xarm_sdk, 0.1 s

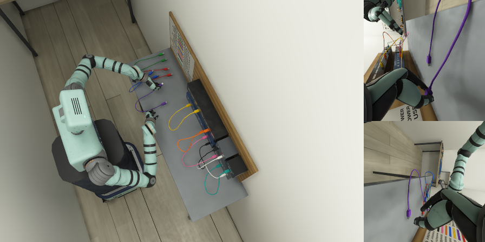R 440 40 946, 68 18 -71, -26 96 -1, 9, tips 13 24 105, 13 55 106, 5 37 62. L 546 238 910, 70 8 -71, -11 99 1, 4, tips 13 -28 104, 13 -50 105, 5 -38 53. Base. Camera 287 -607 2576, 16 31 -94, 91 -42 2
right.set_servo_cartesian([439.8, 39.9, 946.4, -179.3, 45.0, -164.1])
right.set_gripper_position(95)
right.move_thumb(12.7, 24.2, 105.0)
right.move_index(12.8, 54.8, 105.6)
right.move_middle(5.2, 36.9, 62.4)
left.set_servo_cartesian([545.6, 238.4, 910.1, 179.5, 45.1, -174.2])
left.set_gripper_position(39)
left.move_thumb(12.8, -27.9, 104.4)
left.move_index(13.1, -50.3, 105.4)
left.move_middle(5.4, -37.9, 52.8)
base.move(0.0, 0.0, 0.0)

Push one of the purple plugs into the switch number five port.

right.set_servo_cartesian([465.6, 78.4, 924.6, -179.6, 44.8, -159.9])
right.set_gripper_position(171)
right.move_thumb(12.7, 19.5, 104.9)
right.move_index(12.5, 59.9, 105.6)
right.move_middle(5.2, 36.9, 62.0)
left.set_servo_cartesian([545.5, 238.1, 910.0, 179.5, 45.1, -174.2])
left.set_gripper_position(0)
left.move_thumb(13.2, -38.9, 101.2)
left.move_index(15.1, -38.1, 101.2)
left.move_middle(5.3, -38.0, 52.7)
base.move(0.2, 0.0, 0.0)
